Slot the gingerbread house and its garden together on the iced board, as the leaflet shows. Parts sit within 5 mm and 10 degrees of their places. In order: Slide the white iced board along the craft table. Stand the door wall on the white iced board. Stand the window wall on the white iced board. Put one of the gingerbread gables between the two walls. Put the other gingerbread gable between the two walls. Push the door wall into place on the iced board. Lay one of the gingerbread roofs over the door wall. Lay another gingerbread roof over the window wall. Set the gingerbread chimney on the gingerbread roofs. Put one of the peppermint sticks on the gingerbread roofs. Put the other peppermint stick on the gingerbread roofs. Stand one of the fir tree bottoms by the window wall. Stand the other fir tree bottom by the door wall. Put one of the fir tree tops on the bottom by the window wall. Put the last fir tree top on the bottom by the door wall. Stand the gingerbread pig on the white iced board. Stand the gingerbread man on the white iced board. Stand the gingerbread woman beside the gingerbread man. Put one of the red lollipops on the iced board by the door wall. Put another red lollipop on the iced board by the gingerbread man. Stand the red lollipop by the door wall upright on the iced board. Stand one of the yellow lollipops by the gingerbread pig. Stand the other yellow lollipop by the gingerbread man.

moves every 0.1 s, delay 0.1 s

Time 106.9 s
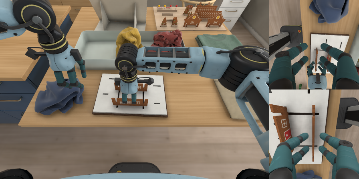C555 R495617326502600499497499400027t518478631i519522630m481521631r481479630e569555304 L450582320502600504498496600029t518523631i519477631m481477631r481522631e387532275 E500555

R551465493500499500500
R558470493e552484482
R561472494
R560472494
R560472494
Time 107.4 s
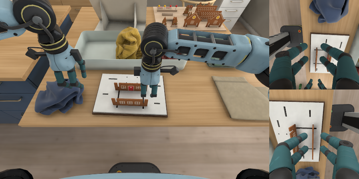C555 R515601324502600500498500400029t518477631i519522631m481522631r481477631e588548299 L450582320502600504498496600029t518523631i519477631m481477631r481522631e387532275 E500555

R560472494499499499500
R560472495
R560471495
R557472495
R541479496
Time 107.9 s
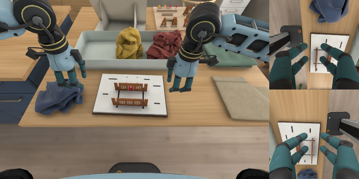C555 R539590322501600500498500400029t518477631i519522631m481522631r481477631e608545285 L450582320502600504498496600029t518523631i519477631m481477631r481522631e387532275 E500555

R522489497
hold
hold
hold
hold
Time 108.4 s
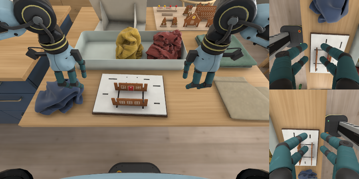C555 R550584322502600499499499400029t518477631i519522631m481522631r481477631e613544278 L450582320502600504498496600029t518523631i519477631m481477631r481522631e387532275 E500555

B500499500
B501496500
B503492500
B504488500
B505484500
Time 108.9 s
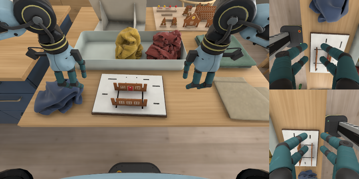C555 R550584322503600499499499400029t518477631i519522631m481522631r481477631e614544279 L450582320502600504498496600029t518523631i519477631m481477631r481522631e388532276 E500555

B506479501
B508475501
B509471501
B510468501
B511464501
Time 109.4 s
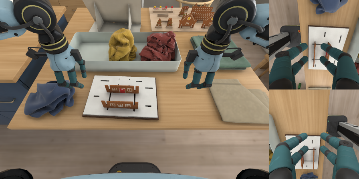C555 R550584322502600499499499400029t518477631i519522631m481522631r481477631e613544279 L450582320502600504498496600029t518523631i519477631m481477631r481522631e387532276 E500555

B513460501
B514456501
B515453501
B516450501
B517447501
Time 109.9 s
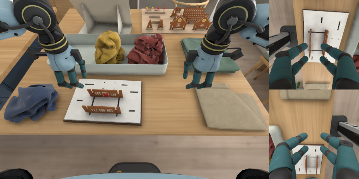C555 R550584322502600499499499400029t518477631i519522631m481522631r481477631e613544278 L450582320502600504498496600029t518523631i519477631m481477631r481522631e387532276 E500555

B517444501
B518442501
B519439502
B520437502
B521434502
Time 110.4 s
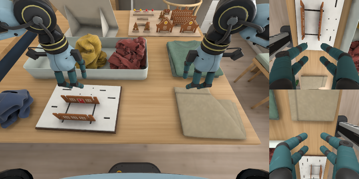C555 R550584322502600499499499400029t518477631i519522631m481522631r481477631e613544279 L450582320502600504498496600029t518523631i519477631m481477631r481522631e387532276 E500555

B522433501
B522431501
B522430502
B522429502
B523428502
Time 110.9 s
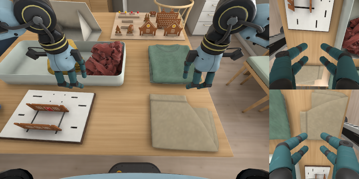C555 R550584321502600499499499400029t518477631i519522631m481522631r481477631e613544278 L450582320502600504498496600029t518523631i519477631m481477631r481522631e387532275 E500555

B523427502
B523427502
B523427501
B523427501
B523427502
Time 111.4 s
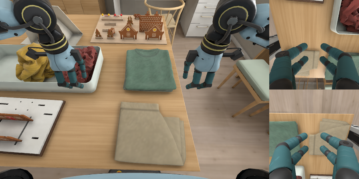C555 R550584322502600499499499400029t518477631i519522631m481522631r481477631e613544278 L450582320502600504498496600029t518523631i519477631m481477631r481522631e387532275 E500555

B523428502
B523429502
B522430502
B522431502
B521432502
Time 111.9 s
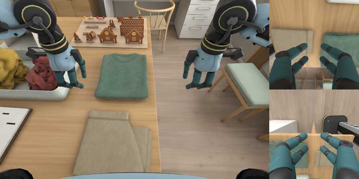C555 R550584321502600499499499400029t518477631i519522631m481522631r481477631e613544278 L450582320502600504498496600029t518523631i519477631m481477631r481522631e387532275 E500555

B521434501
B520437501
B519439501
B518441502
B518444502
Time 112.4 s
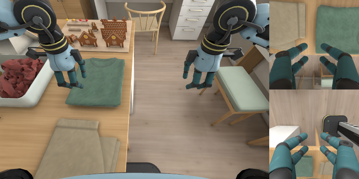C555 R550585321502600499499499400029t518477631i519522631m481522631r481477631e613544278 L450582320501600504498496600029t518523631i519477631m481477631r481522631e386532275 E500555

B517447501
B516450501
B515453501
B514456501
B513460501
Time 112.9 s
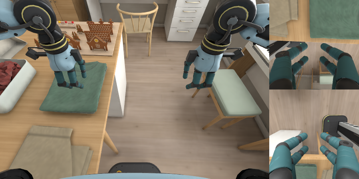C555 R550585321502600499499499400029t518477631i519522631m481522631r481477631e613544278 L450582320501600504498496600029t518523631i519477631m481477631r481522631e386532275 E500555

B511464501
B510467501
B509471501
B508475501
B507479500
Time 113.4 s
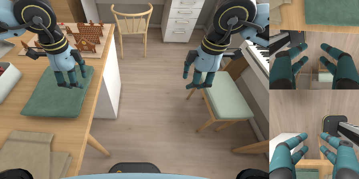C555 R550584321502600499499499400029t518477631i519522631m481522631r481477631e613544278 L450582320501600504498496600029t518523631i519477631m481477631r481522631e386532275 E500555

B505483500
B504488500
B503492501
hold
B502499501
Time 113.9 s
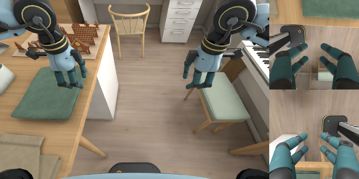C555 R550585321502600499499499400029t518477631i519522631m481522631r481477631e612544278 L450582320501600504498496600029t518523631i519477631m481477631r481522631e386532275 E500555

B506498503
B512496506
B518494509
B524493512
B530491516
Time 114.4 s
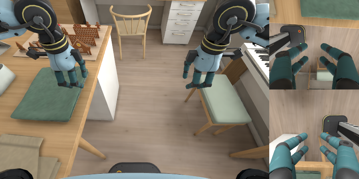C555 R550584322502600499499499400029t518477631i519522631m481522631r481477631e613544280 L450582320502600504498496600029t518523631i519477631m481477631r481522631e387532277 E500555

B535490518
B539488520
B544487523
B548486525
B551485526
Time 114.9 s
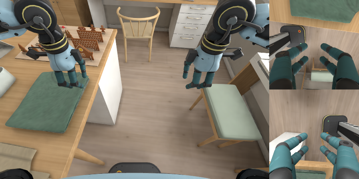C555 R550584322502600499499499400029t518477631i519522631m481522631r481477631e613544279 L450582320502600504498496600029t518523631i519477631m481477631r481522631e387532276 E500555

B554484528
B557484530
B559483530
B560483530
B560482531
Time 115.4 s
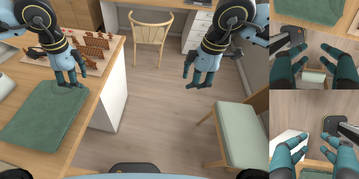C555 R550584322502600499499499400029t518477631i519522631m481522631r481477631e613544279 L450582320502600504498496600029t518523631i519477631m481477631r481522631e387532276 E500555

B560483532
B560483531
B559483530
B557483529
B555484528
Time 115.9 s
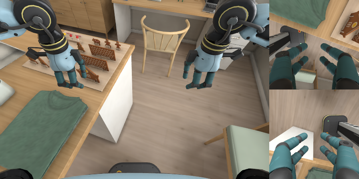C555 R550584321502600499499499400029t518477631i519522631m481522631r481477631e613544278 L450582320502600504498496600029t518523631i519477631m481477631r481522631e387532275 E500555

B552485527
B548486525
B544487523
B539488520
B535490518
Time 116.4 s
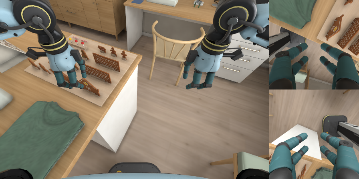C555 R550585321502600499499499400029t518477631i519522631m481522631r481477631e613544278 L450582319501600504498496600029t518523631i519477631m481477631r481522631e387532275 E500555

B530491515
B524493513
B518494510
B513496507
B507498503
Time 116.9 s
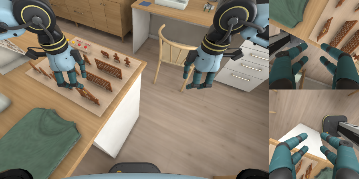C555 R550585321502600499499499400029t518477631i519522631m481522631r481477631e613544277 L450582319502600503498497600029t518523631i519477631m481477631r481522631e387532274 E500555

hold
hold
hold
hold
hold
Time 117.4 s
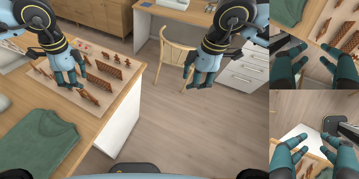C555 R550584321502600499499499400029t518477631i519522631m481522631r481477631e613544279 L450582320502600504498496600029t518523631i519477631m481477631r481522631e387532276 E500555

L482506513500506500500
L464512525500512500500
L450516534500516500500
L445518536501517500500
L445518537501517501500
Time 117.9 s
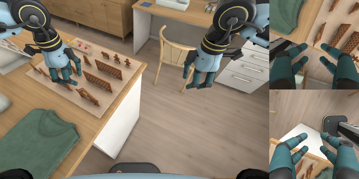C555 R550584322502600499499499400029t518477631i519522631m481522631r481477631e613544278 L441585326502600503509497600029t518523631i519477631m481477631r481522631e385535274 E500555

L446519538501518501500
L447518539501518501500
L448518539501518501500e505505509
L447519538501518501500e508504513
L449522536502517501500
